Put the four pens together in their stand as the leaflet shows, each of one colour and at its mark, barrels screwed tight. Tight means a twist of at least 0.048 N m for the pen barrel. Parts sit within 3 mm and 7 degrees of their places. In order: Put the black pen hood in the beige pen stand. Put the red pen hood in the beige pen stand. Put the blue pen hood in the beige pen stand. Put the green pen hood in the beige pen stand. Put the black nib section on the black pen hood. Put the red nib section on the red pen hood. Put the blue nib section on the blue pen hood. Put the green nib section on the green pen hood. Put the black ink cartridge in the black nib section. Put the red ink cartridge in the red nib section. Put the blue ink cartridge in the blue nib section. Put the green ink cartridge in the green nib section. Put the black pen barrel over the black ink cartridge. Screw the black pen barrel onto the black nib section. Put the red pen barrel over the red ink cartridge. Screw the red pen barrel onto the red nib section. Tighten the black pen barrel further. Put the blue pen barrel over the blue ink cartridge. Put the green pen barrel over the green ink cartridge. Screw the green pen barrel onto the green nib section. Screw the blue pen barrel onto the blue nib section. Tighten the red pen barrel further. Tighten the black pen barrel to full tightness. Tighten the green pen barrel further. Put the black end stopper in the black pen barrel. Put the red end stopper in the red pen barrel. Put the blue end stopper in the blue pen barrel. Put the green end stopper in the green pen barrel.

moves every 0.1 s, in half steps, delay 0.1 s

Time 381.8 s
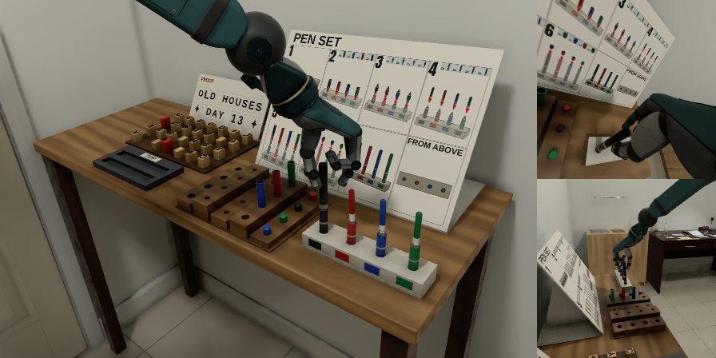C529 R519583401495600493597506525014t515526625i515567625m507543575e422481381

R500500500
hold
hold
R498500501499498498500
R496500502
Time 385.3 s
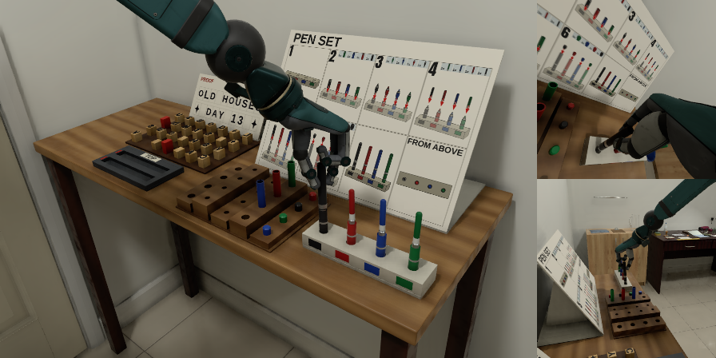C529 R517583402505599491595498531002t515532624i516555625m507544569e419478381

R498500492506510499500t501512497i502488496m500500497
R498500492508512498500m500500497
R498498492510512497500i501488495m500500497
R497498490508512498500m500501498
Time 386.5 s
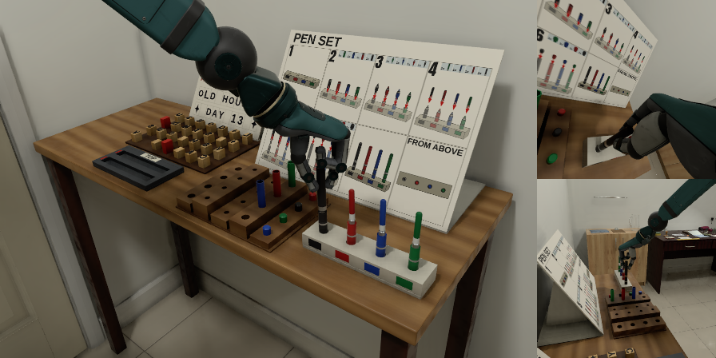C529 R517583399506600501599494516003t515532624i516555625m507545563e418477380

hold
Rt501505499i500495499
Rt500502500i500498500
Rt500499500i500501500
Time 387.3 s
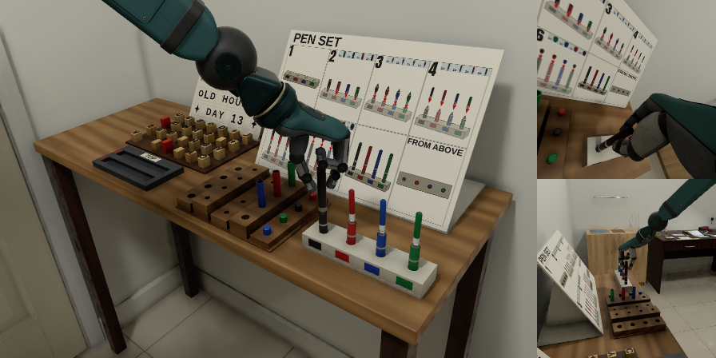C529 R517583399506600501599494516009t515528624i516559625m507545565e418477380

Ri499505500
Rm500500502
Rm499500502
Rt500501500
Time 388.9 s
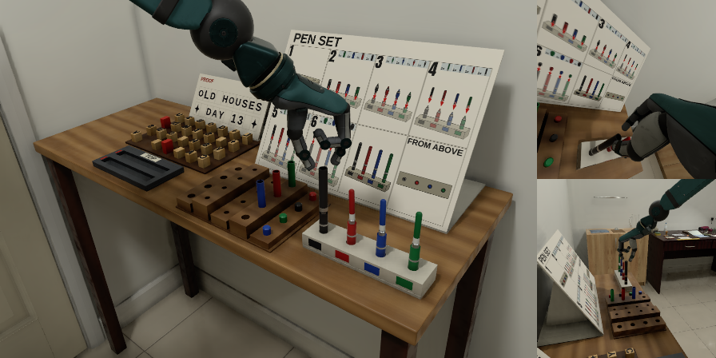C529 R517573399506600501599494516011t515528624i515566625m506543574e413473379

hold
Rt500505500i500496500
hold
Rt500505500i500496500
Rt500504500i500496500
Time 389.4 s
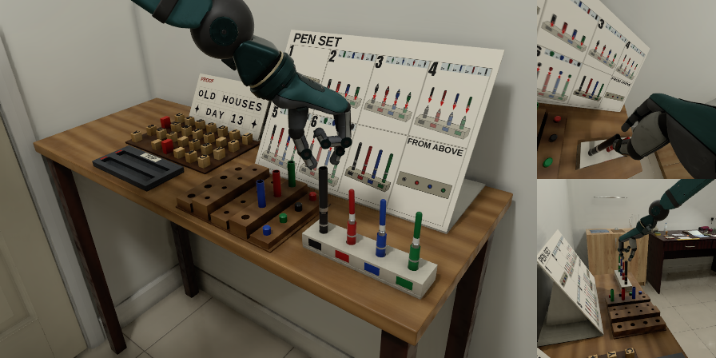C529 R517573399506600501599494516006t515532624i515563625m506543574e413473379

Rt500501500i500499500
Rt501504499i501495499
Rt500501500i500498500
Rt500504499i500496499
Rt500508498i501493498m500500497
Rt500501500i500499500m500500501
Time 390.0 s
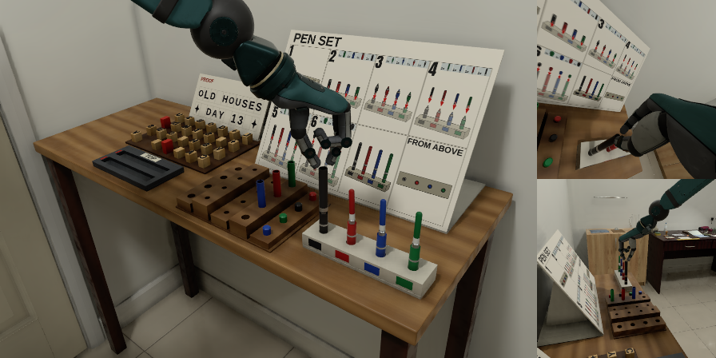C529 R517573399506600501599494516000t515536624i516558625m506543574e413473379

Rt500503499i500497499m500500499
Rt499495501i499504501m500500502
Rt500495501
hold
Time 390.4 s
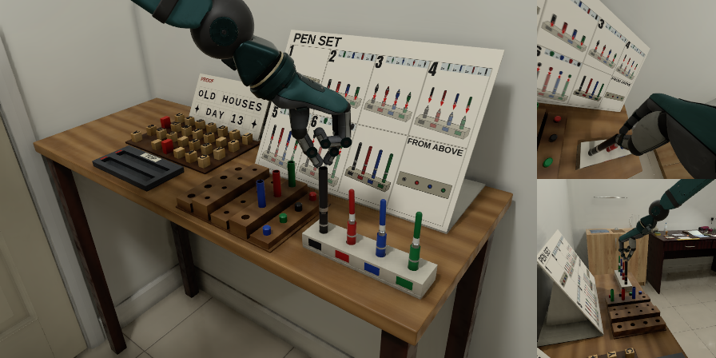C529 R517573399506600501599494516000t515538623i516556624m506543573e413473379

Rt500498501
Ri500501501
hold
Rt500506500i500496500
Ri500494500
Rt500506500i501494500
Rt500502500
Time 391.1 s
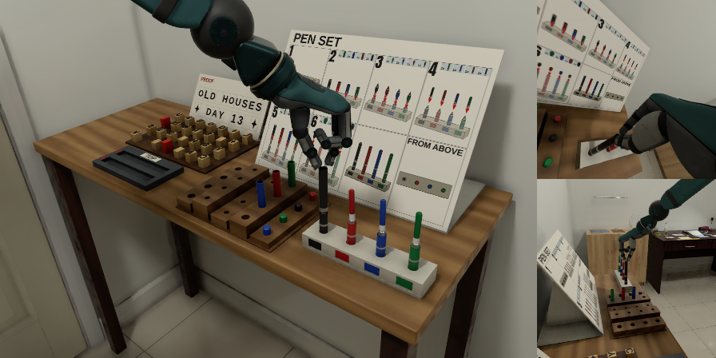C529 R517573399506600501599494516000t515539625i516556626m506543574e413473379

Rt500507498i501494498m500500499
Rt501512496i502489496m500500497
Rt502518493i503484493
Rm500500497
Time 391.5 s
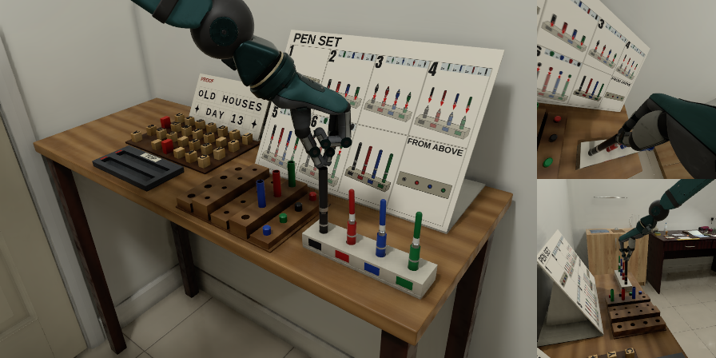C529 R517573399506600501599494516000t515543624i518552626m506543572e413473379

Rm500500497
Rm500500497
R500502500m500500497
R500504500m500500497
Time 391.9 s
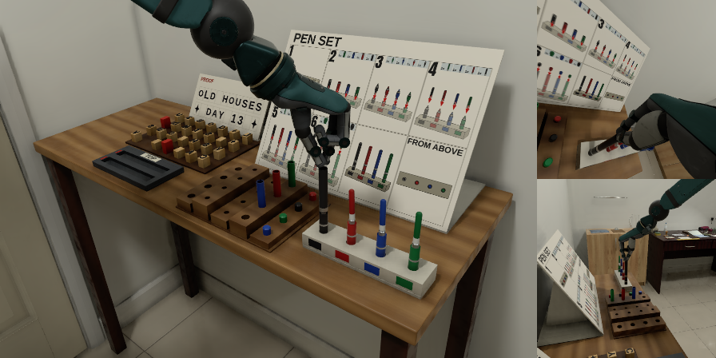C529 R517573399506600501599494516000t515544624i521551625m506543568e413473379

R500504500m500500497
R500504500m500500497
Rm500500497
R500504500m500501498
hold
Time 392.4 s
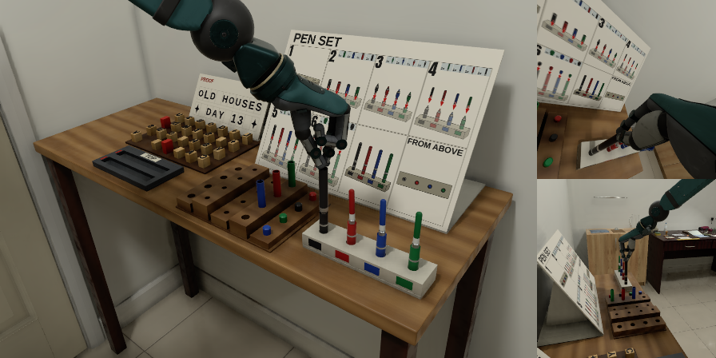C529 R517574399506600501599494516000t515544624i521551626m507544564e414473379

R500506500m500501499
R500508500m500501499
hold
R500510500500500500500
R500512500t501509497i497490496m500500501
R498512501t501505499i497494498m500499502
R498514501m500499504
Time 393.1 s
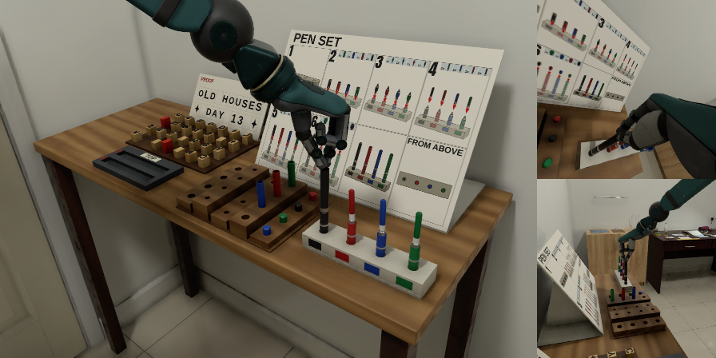C529 R517574399506600501599494516000t514545624i520552626m506545563e414473379

R498514501t502506498i500491497
Rt502508497i501490496
R502502499500500500500i501489496
Rt503510497i502488496
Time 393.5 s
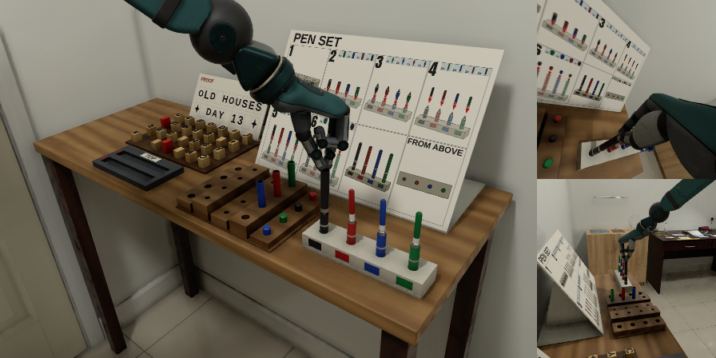C529 R517574399507600501599493516000t514544624i517553626m506544566e414474379

R500502500t503511496i502487495m500500499
Rt503512495i502486494
Rt503513495i502485494m500500498
Rt503515495i503484494
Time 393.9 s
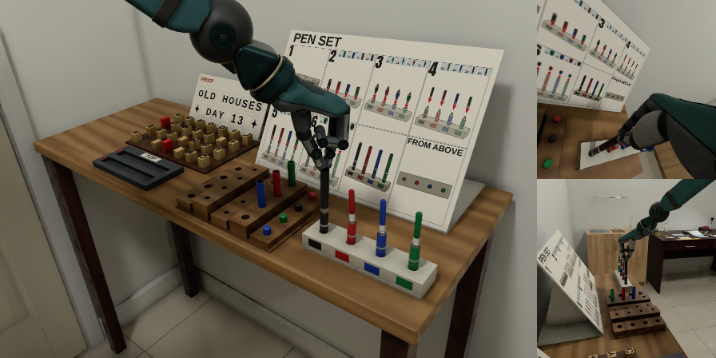C529 R517574399507600501599493516000t514543624i517553626m506544566e414473379

Rt503516494i503483493m500501498
R500504500
R500506500i497485493
Rm500500499
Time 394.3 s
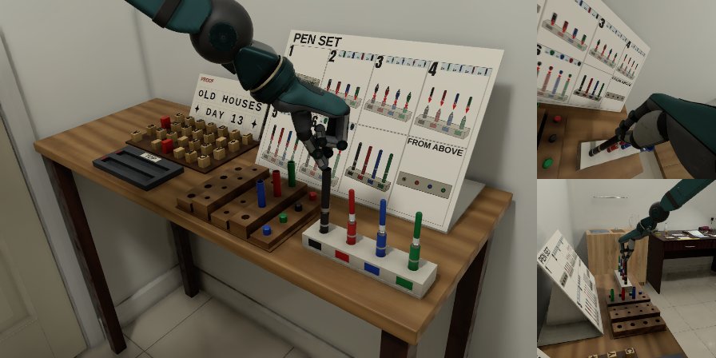C529 R517574399506600501599493516000t512549622i523547624m506545564e414473379

R498504501t505508497i497492496
hold
R500506500
hold
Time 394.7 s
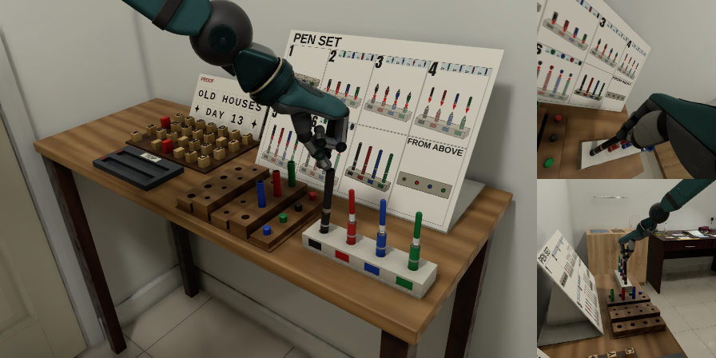C529 R517575399507600501599493516000t508551621i518545623m506545563e414474379

R500506500
R500508500
hold
hold
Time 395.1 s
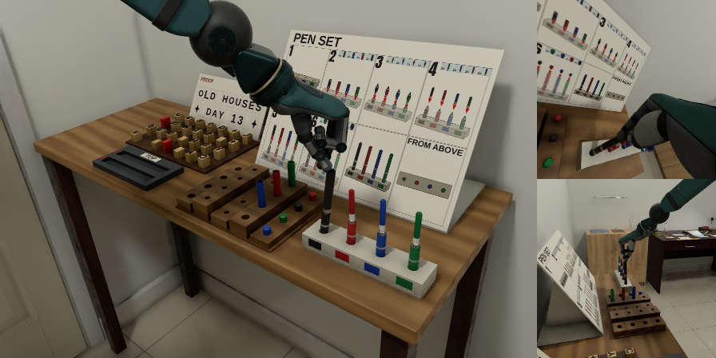C529 R517575399507600501599493516000t508551621i518545623m506545563e414474379

hold
R500510500
hold
hold
R499510503
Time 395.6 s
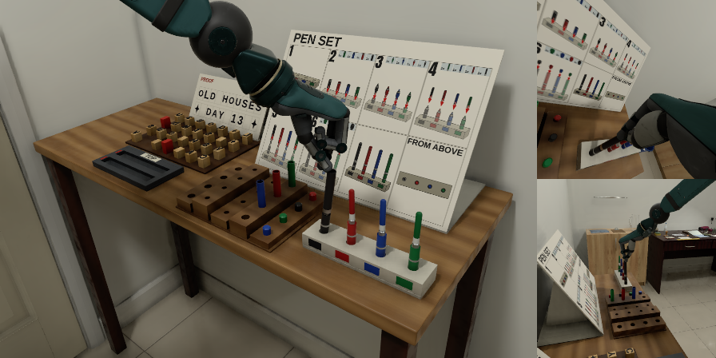C529 R517575399507600501598493516000t508552621i518545623m506545563e414474379

hold
hold
hold
R500512500
R500514500
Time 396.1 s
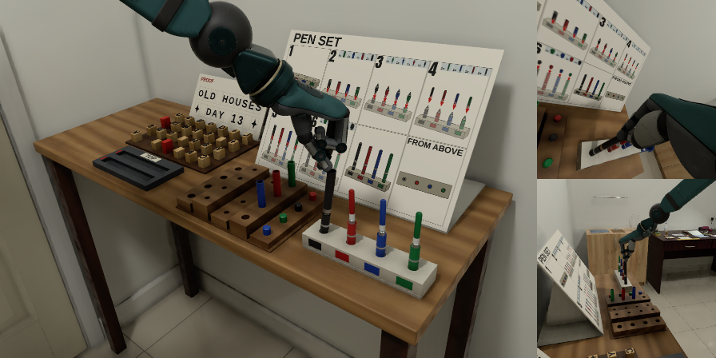C529 R517575399507600501598493516000t508552621i518545623m506545563e414474379

hold
hold
R499516503
hold
hold
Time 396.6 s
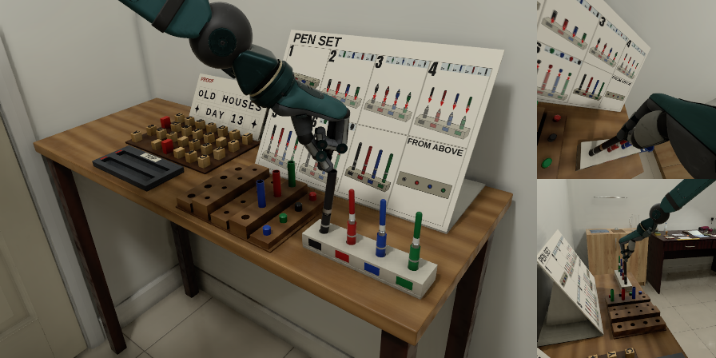C529 R517575399507600501598492516000t508552620i518545623m506545563e414474379

hold
R498516501500500504500t508506498
R498518501
hold
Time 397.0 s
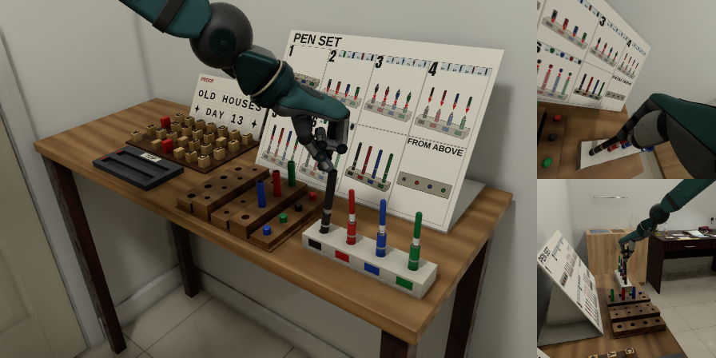C529 R517575399507600501599493516000t508553620i518545623m506545563e414474379

hold
Rt508507498
hold
hold
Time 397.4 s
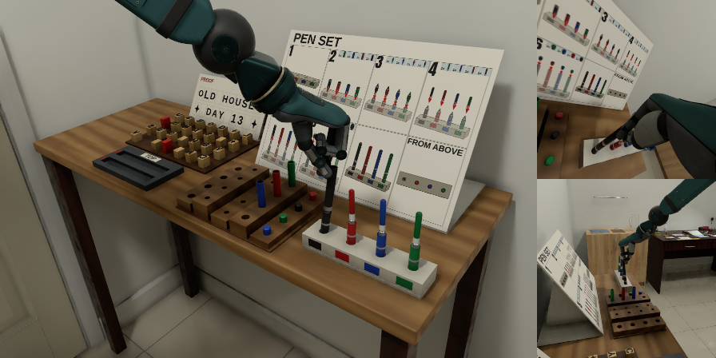C529 R517577399506600501599494516000t508551621i518544623m506545563e415475379

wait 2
R500496500
R500492500
R500488500
R500486500
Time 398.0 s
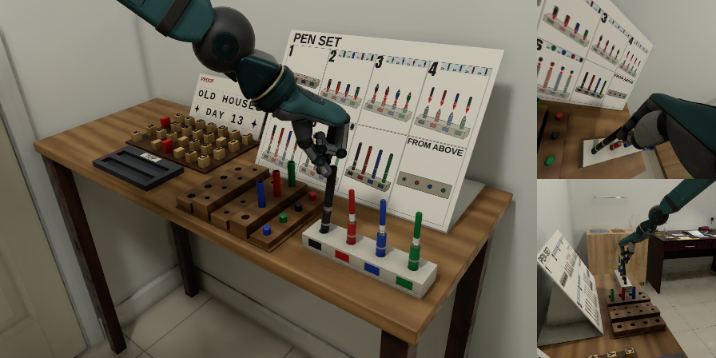C529 R517576399506600501599494516000t508551621i518544623m506545563e415474379

R500486500
R502486499
R504486500t508501500i500499499m500500502
R507488501t508493502i499506501m500499507
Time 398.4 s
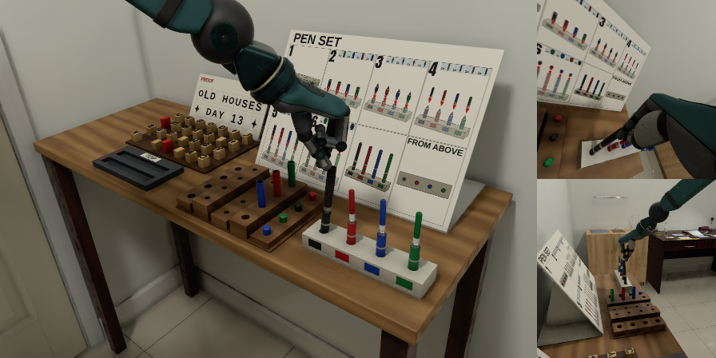C529 R517574399506600501599494516000t508551621i518544623m506545563e414473379

R510494502t506476503i497523502
R512498501t505475503i497524502m500499508
Rt506478503i497522503m500500505
Rt503490501m500500502
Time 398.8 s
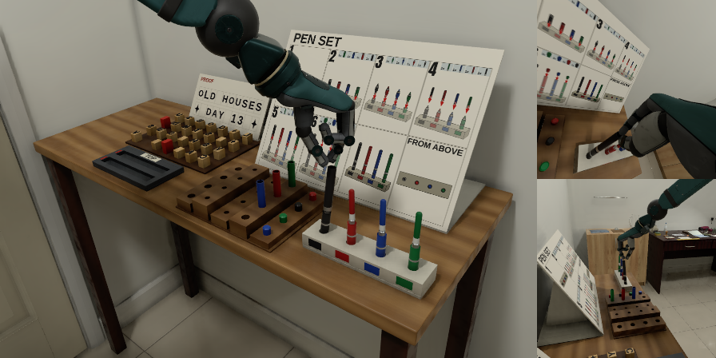C529 R519572399506600501599494516003t512534623i516561624m506544570e414474379

Rm500500502
hold
hold
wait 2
R504504500501500506500t501503500i500499500
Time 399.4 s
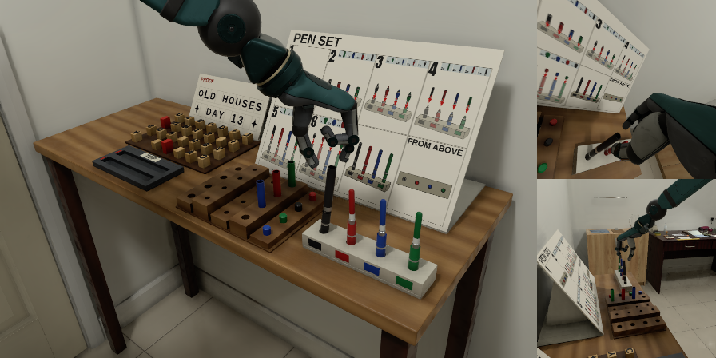C529 R519572399506600501599494516018t515524624i515569625m506544574e415474379

R509510500500502513500t501508499i501494499m500500498
R512514501499502516500t500503500i500498500m500499500
R510514502499502516500t501507499i501493499m500500498
R504518500t500501500i500499500m500500501
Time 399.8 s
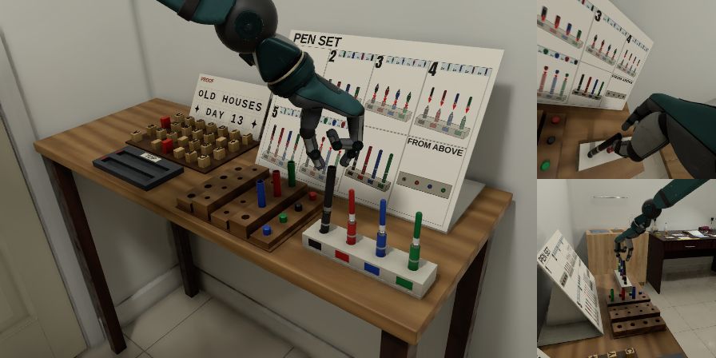C529 R520574399497600500599503515011t515529624i516566625m506543573e417476380

R500522500t500497501i500502501
R497524499i499504501
R497522499
R497520499t500499500
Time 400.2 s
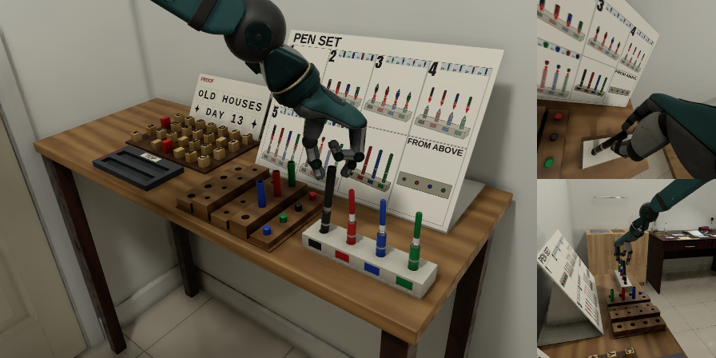C529 R520579399494600500599506514013t515527625i515567625m507544574e420479380

R497516499
R499512498
R499508498
R499506498
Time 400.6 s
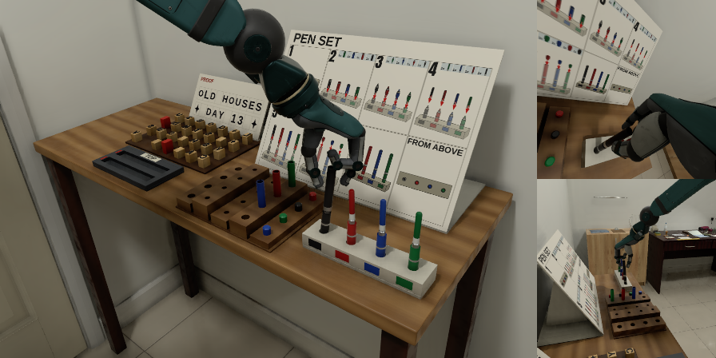C529 R520582399494600500599506514013t515527625i515567625m507544574e421480380

hold
R500500500
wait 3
Rt500506500i500495500
hold
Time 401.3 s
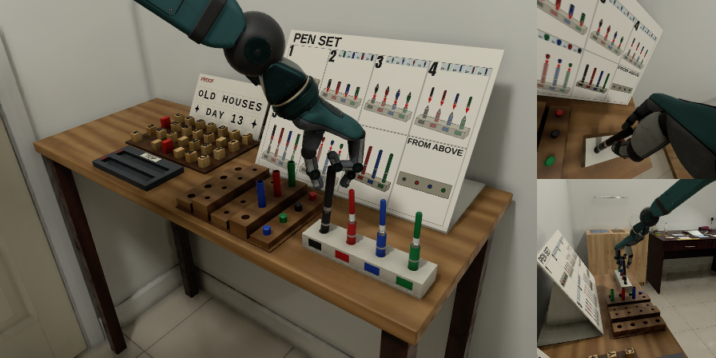C529 R520582399494600500599506514013t515527625i515567625m507544574e421480380

Ri500494500
Rt500505500i501494500
Rt500505500i501494500
Rt500505500i501494500
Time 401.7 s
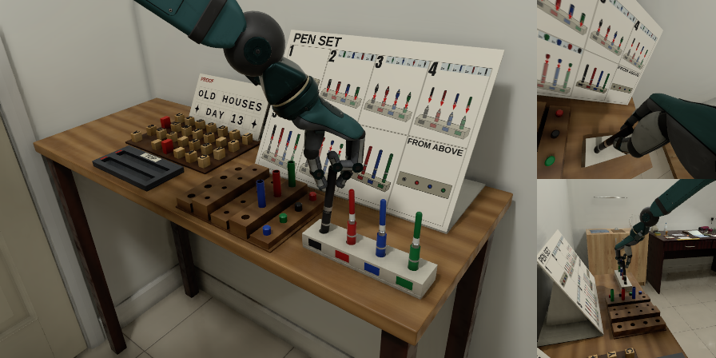C529 R520582399494600500599506514003t515534625i516560626m507544574e421480380

Rt500503499i500496499
Rt500508497i501492497m500500498
Rt501513495i502488495m500500497
Rt501514495i502487495m500500497
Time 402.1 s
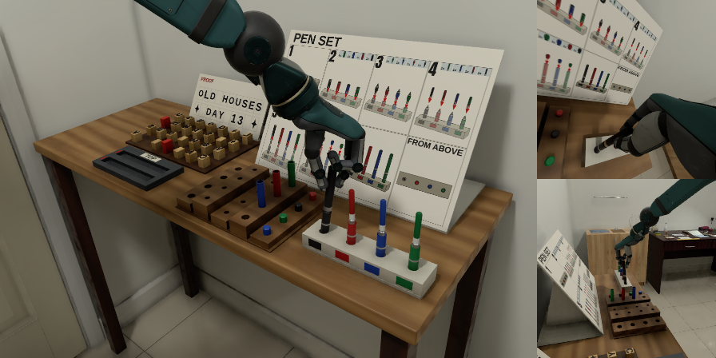C529 R520582399494600500599506514001t515535625i516558626m507544573e421480380

Rt501514495i502487495m500500497
Rm500500497
Rm500500497
Rt502513496m500500497
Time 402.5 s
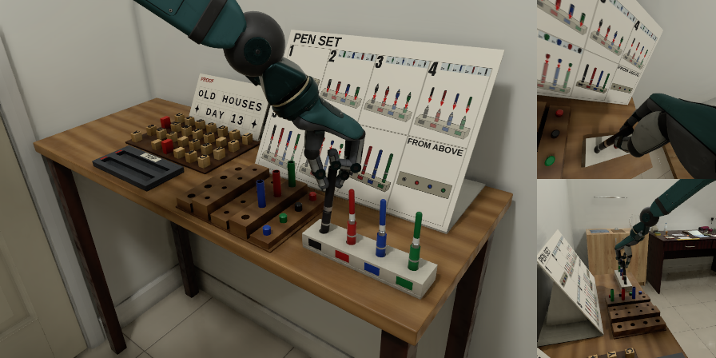C529 R520582399494600500599506514000t515535624i516558625m507544569e421480380

hold
R495500504496494497500m500500497
R487500511492482488500
R484500517486474485500t502514496m500500497
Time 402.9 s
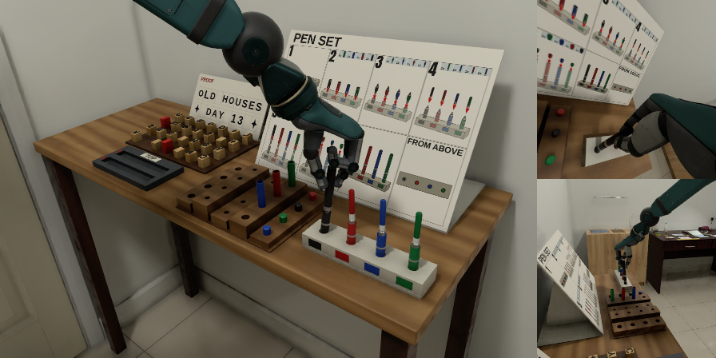C529 R519582400498600497598503519001t515535624i516557625m507544566e420479380

R485500519483470488500
R495502518484474499500
R506504517485480510500m500501499
R515504508493492517500
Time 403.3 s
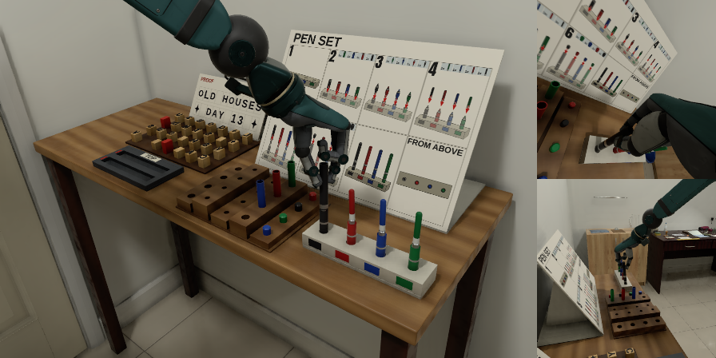C529 R518582402503599487594502535001t515535625i516557625m507544564e419478382

R521502497502512519500
R520502486511526517500
R515502481515534513500
R510502480517536507500
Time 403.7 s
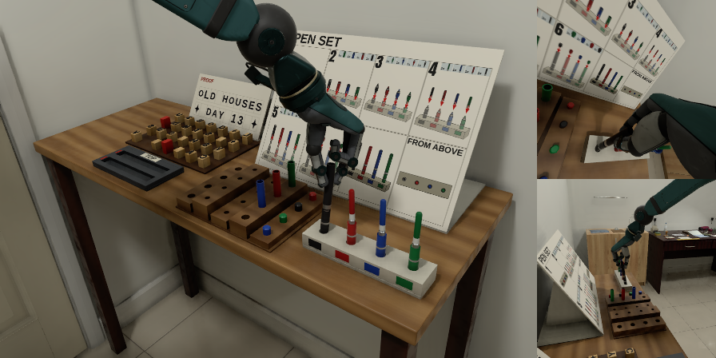C529 R520583401489599490595513527001t515534625i516556625m507545563e423483382

R507500479517536503500
R502502477517534498500
R498502477518534496500
R489500477515530490500
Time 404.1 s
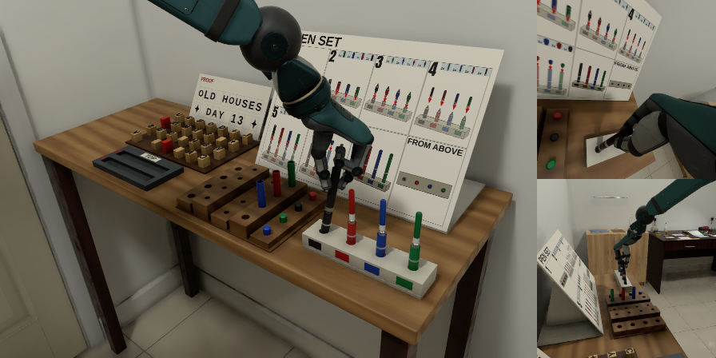C529 R521583398487599505599513505001t515534625i516556625m507545563e424483380

R483500479514522482500
R480500490506508479500
R484498503494488483500
R489498514485474487500
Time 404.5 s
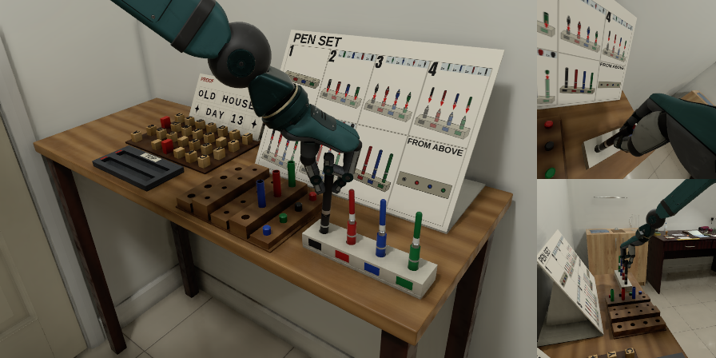C529 R518582396500599512600500497001t515534625i516557625m507545563e419478378

R494500519481470489500
R494500521480470492500
R495500522479470494500
R499502525479468499500
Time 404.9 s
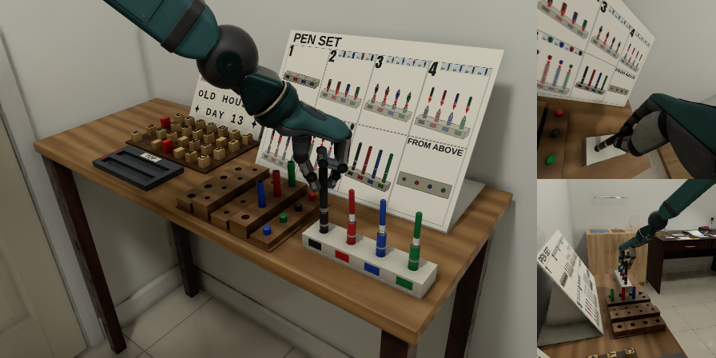C529 R517582399506600499598495519001t515534625i516557625m507545563e418477380

R501502524479470503500
R505502520480474510500t503515495i502489497
R512502516486480516500
R518504509494496519500
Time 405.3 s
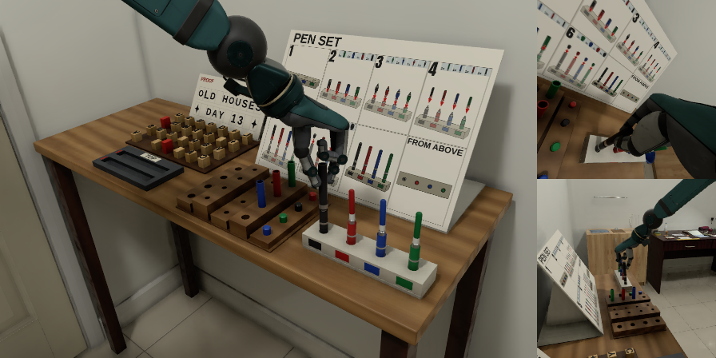C529 R517582402503599487593502536001t515535625i516557626m507545563e419478382

R521504497505514520500
R520502486512528516500
R518502482514532511500
R512502479516534506500
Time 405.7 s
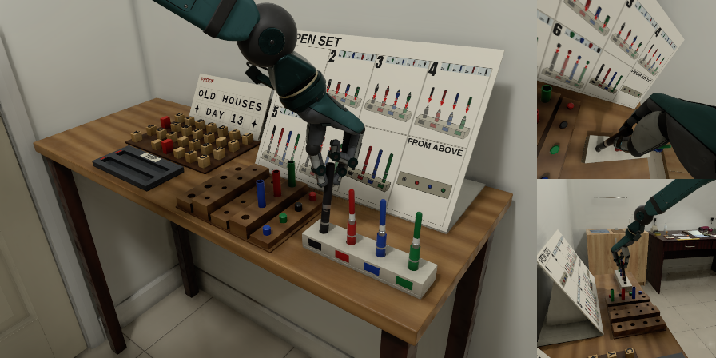C529 R520582401489599491596513526002t515534625i517556626m507545563e424483382

R507502477517536503500
R502500477517536498500
R496500478518534496500
R489500477517530489500
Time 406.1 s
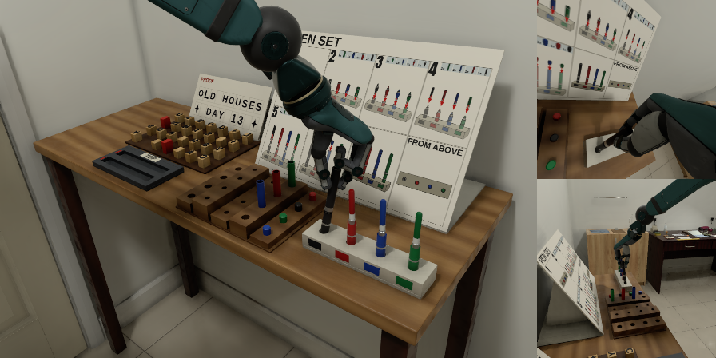C529 R521582398488599507599512502001t516534625i517557626m507545563e423482379

R481500480514520482500
R480498492506504479500
R484498508494486483500
R491498518485474487500
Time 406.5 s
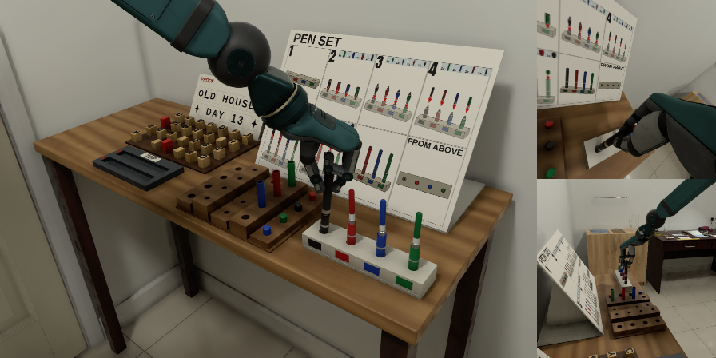C529 R518582396500599513600501495001t516535625i516557626m507545563e420478378

R492498520481470489500
R492498520480470492500
R495500522479470497500
R500502522479468502500
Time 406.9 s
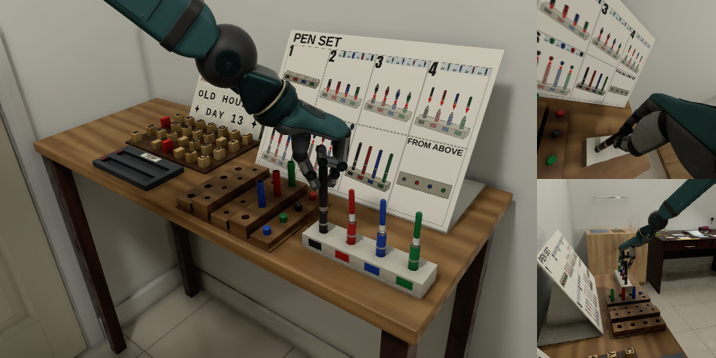C529 R517582399506600500598494517001t516535625i516557626m507545563e418477379

R502504523478470504500
R507502519482474509500
R514502515487484515500
R519504506496498520500
